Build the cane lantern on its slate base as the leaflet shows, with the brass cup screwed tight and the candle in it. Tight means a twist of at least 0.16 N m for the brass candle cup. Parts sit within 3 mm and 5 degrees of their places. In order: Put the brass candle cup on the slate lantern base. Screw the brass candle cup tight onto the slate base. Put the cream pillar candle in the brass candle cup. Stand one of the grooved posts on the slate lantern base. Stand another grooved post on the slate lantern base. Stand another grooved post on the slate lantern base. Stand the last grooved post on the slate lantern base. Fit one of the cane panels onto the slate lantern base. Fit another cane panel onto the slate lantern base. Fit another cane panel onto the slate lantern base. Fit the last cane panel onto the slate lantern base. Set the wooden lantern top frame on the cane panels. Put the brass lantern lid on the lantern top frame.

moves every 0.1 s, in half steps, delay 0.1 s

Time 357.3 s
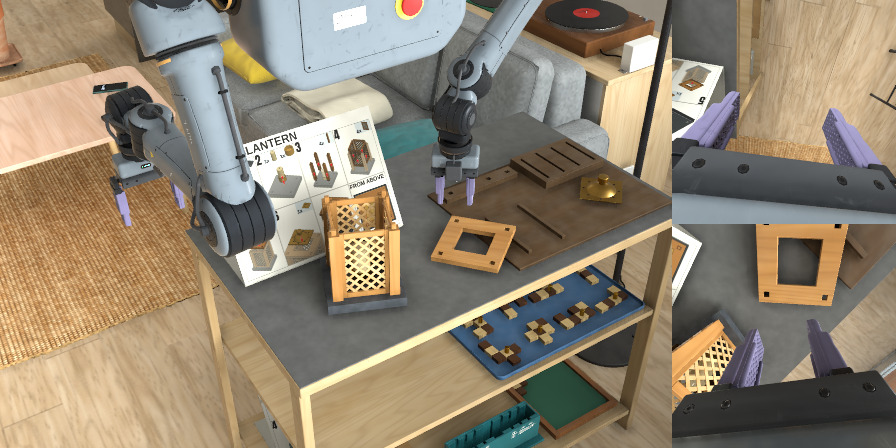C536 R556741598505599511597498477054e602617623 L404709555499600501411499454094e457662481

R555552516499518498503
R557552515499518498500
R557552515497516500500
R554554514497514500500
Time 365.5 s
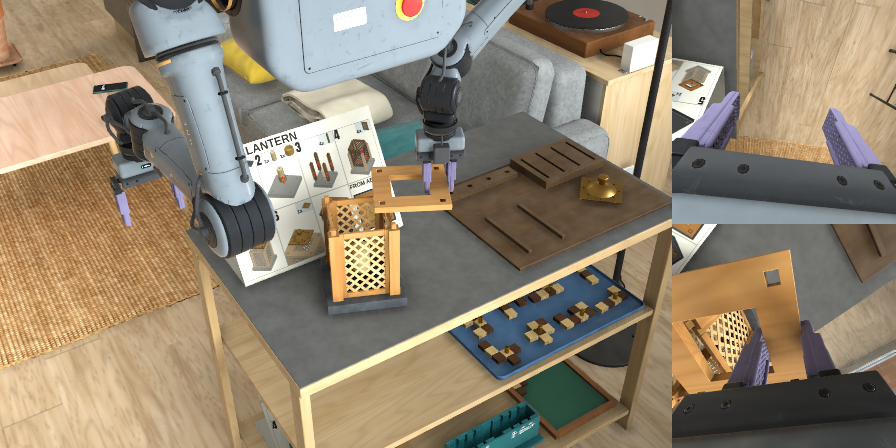C536 R542728594499600501600501501037e601614626 L404709555498600501411499454094e457662481

R436498479501490502500
R437498477501490502500
R436498479500492500500e425540517
R437500480500494500500
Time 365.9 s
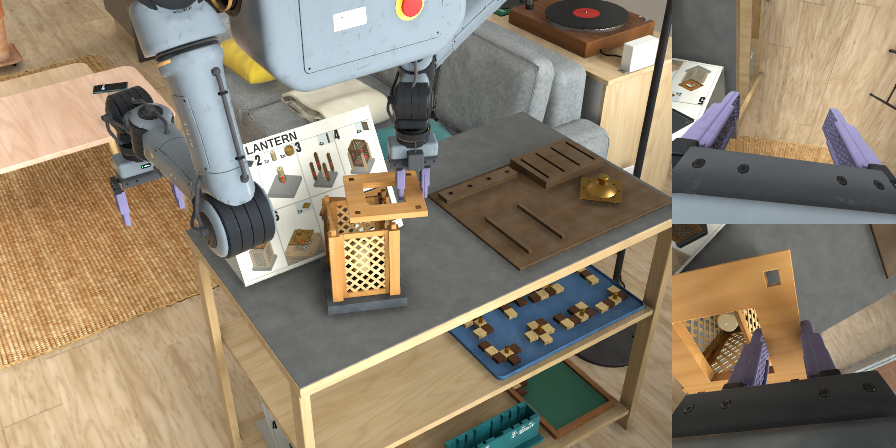C536 R526728588499600502600501509037e583626631 L404709555499600501411499454094e457662481

R445504484
R459508483
R476510491
R492510499
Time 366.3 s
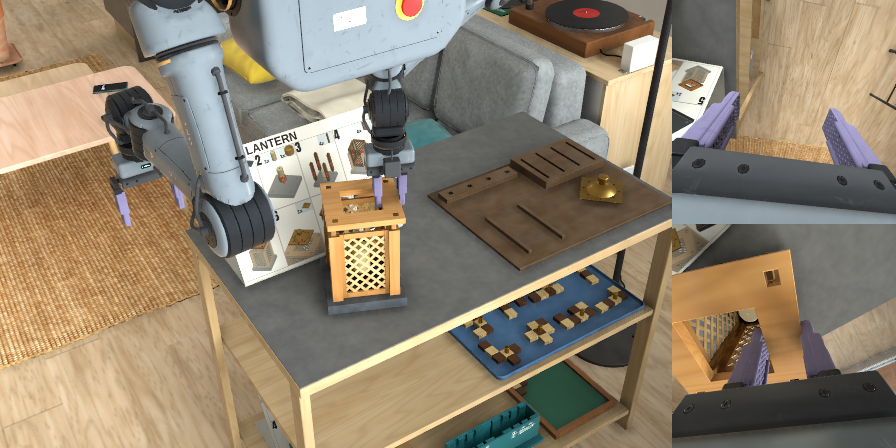C536 R517729585499600502599501510037e573632631 L404709555498600501411499454094e457662481

R500506500
hold
hold
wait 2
R500500500498500501500
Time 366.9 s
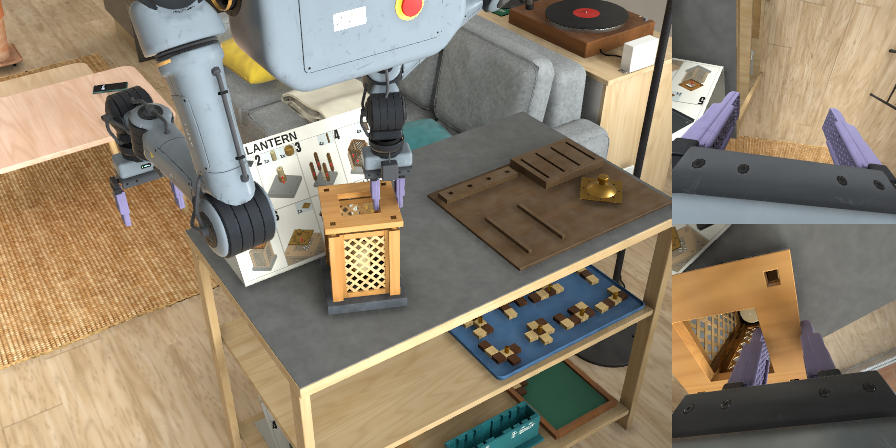C536 R516731585499600502599501511037e572633631 L404709555499600501411499454094e457662481

R499502498
R500502500
R500502500
R500502500
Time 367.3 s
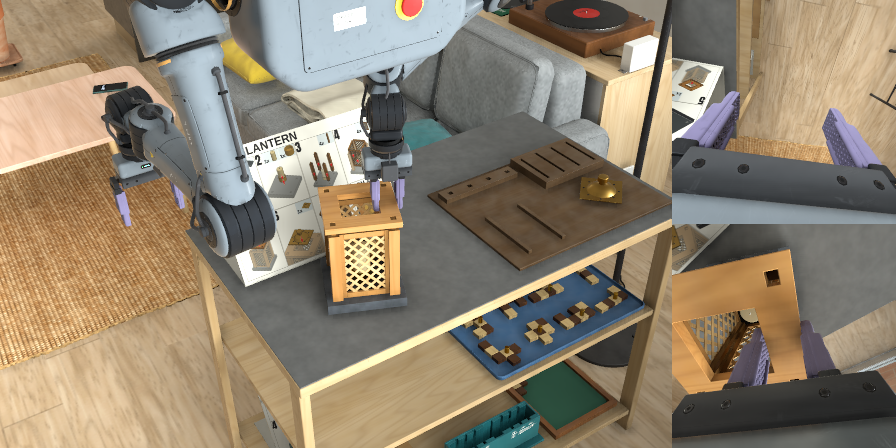C536 R516731585498600501599501511037e572633631 L404709555499600501411499454094e457662481

R500502500
R500502500
R500502500
R500502500
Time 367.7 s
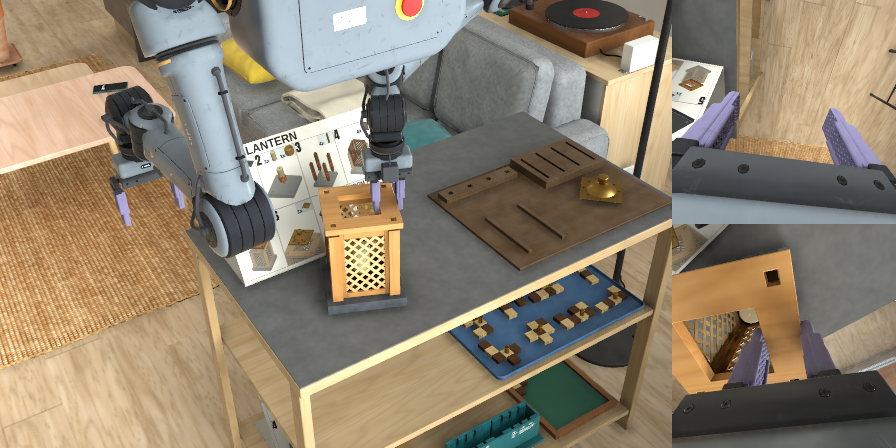C536 R516732585498600501599501511037e572633631 L404709555499600501411499454094e457662481

R500502500
R500504500
hold
R500502500
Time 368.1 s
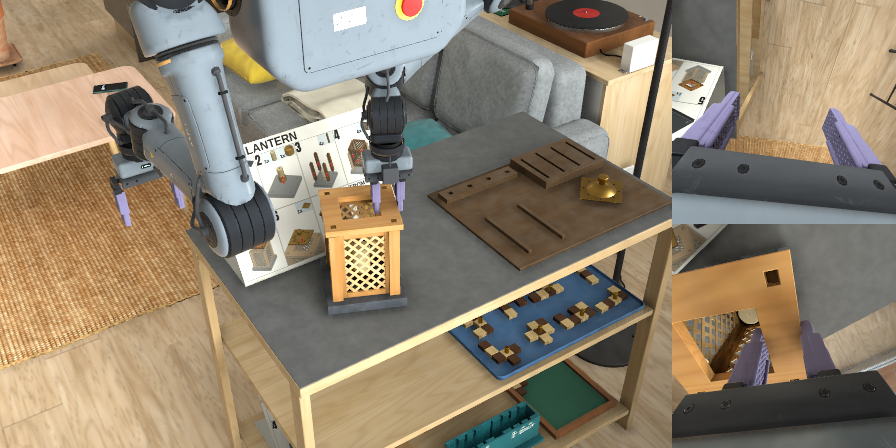C536 R516733585498600501599501510037e572633631 L404709555499600501411499454094e457662481

R498504501
R498504501
R500504500
hold
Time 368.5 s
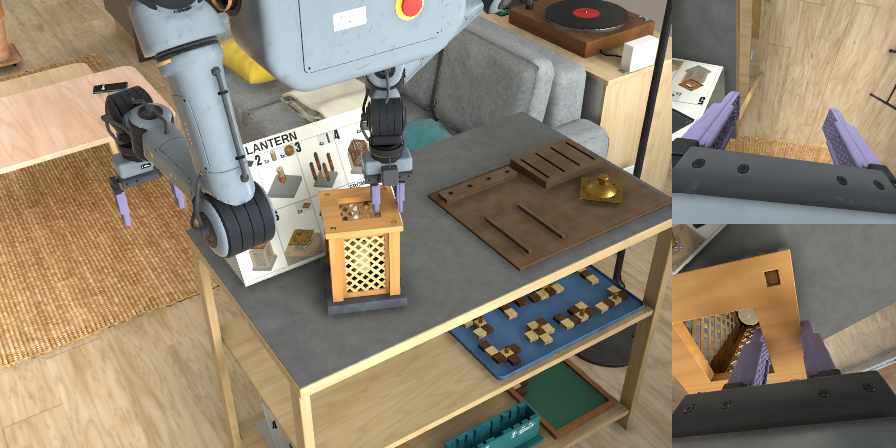C536 R516734585498600501599501511037e572634630 L404709555499600501411499454094e457662481

R500502500
R498504501
hold
R500500500
hold
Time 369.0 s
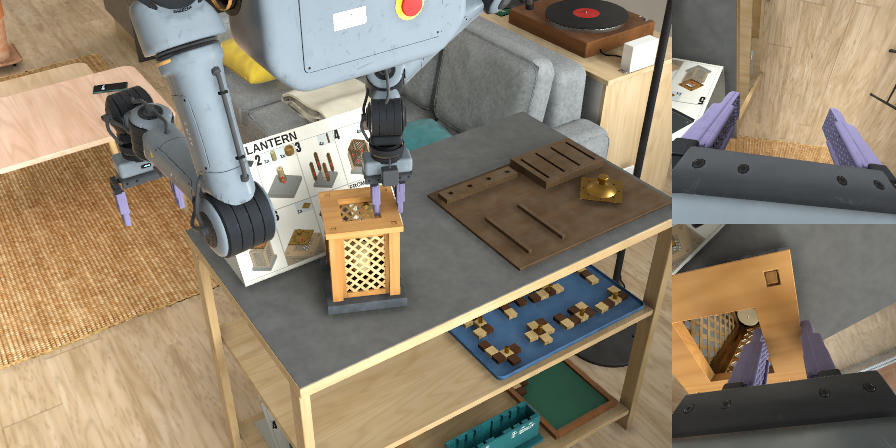C536 R516734585499600501599501511037e572634630 L404709555499600501411499454094e457662481

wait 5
R499502498
R499504498
R500506500
hold
hold
R500504500
hold
hold
hold
R499506498
hold
hold
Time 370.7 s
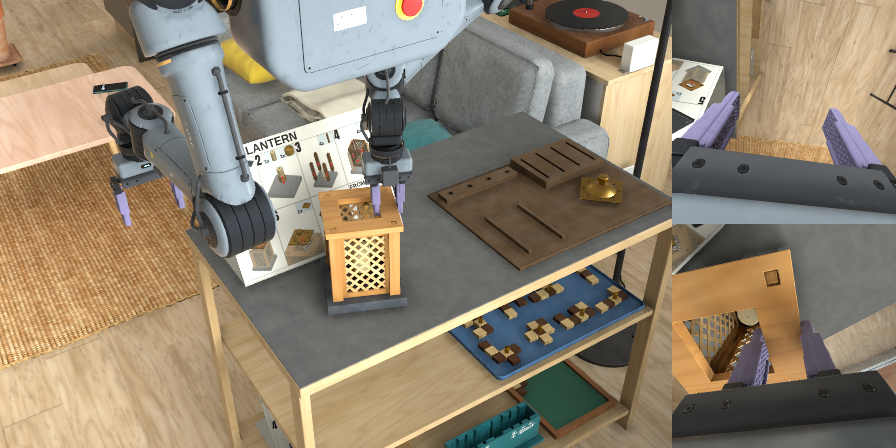C536 R516734585499600501599501511037e572634630 L404709555499600501411499454094e457662481

R500504500
hold
hold
R500500500
R500498500500500500517
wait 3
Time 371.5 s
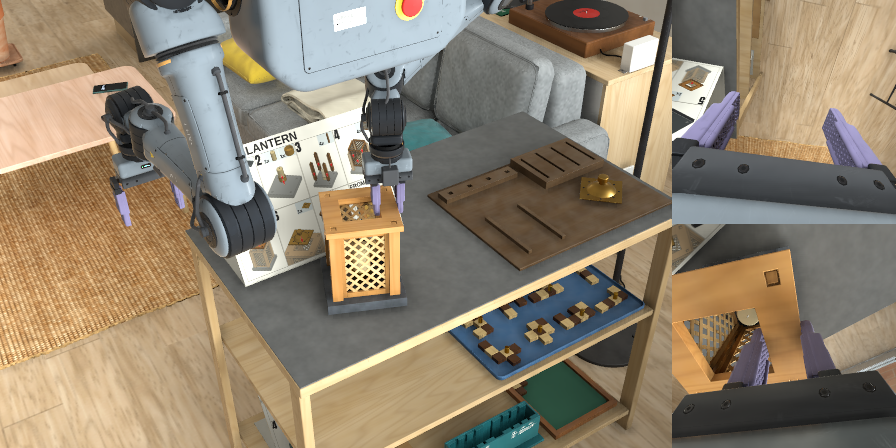C536 R516734585499600501599501511037e572634630 L404709555499600501411499454094e457662481

hold
hold
hold
hold
R500488500
